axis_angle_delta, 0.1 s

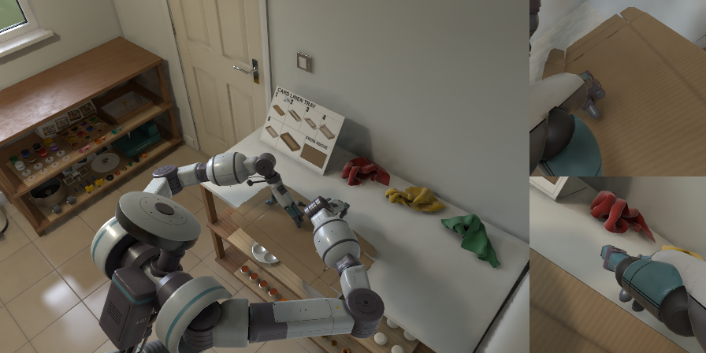R 829 -117 823, 7 0 -100, 100 3 7, 0, tips 83 118 99, 33 101 130, 7 105 138. L 725 75 810, -1 1 -100, -1 100 1, 119, tips 21 37 135, 30 -159 130, 7 -138 141. Base. Camera -144 -809 2293, 47 53 -71, 71 -70 -6

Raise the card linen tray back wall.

right position: 0.0 0.0 -0.1; thumb: 0.1 0.0 0.0; index: 0.0 0.0 0.0; middle: 0.0 0.0 0.0
left position: -1.4 0.4 0.1; rotation: 0.96 0.26 -0.08 1.6; thumb: 0.1 0.7 -0.6; middle: 0.0 -0.1 0.1
base: 0.0 0.0 0.0
